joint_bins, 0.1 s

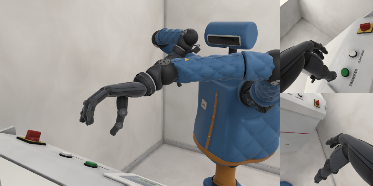R joints 125 4 -81 103 -91 99 -82, 358 68 1416, 0 0 -100, 100 0 0, 96, tips 17 -13 122, 29 106 124, 6 107 125, -18 107 121. L joints -37 131 35 84 58 -40 55, 655 487 1436, 44 37 -82, -86 -8 -50, 61, tips 23 -11 124, 28 -93 124, 6 -84 124, -16 -86 122. Torso joints 551. Camera 684 1092 1688, -20 -94 -28, -98 21 -1

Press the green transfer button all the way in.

128 128 128 128 128 128 128 255 128 128 128 128 128 128 128 128 128 128 128 128 131 130 129 125 136 126 121 253 127 133 127 128 127 128 128 125 128 128 120 127 128
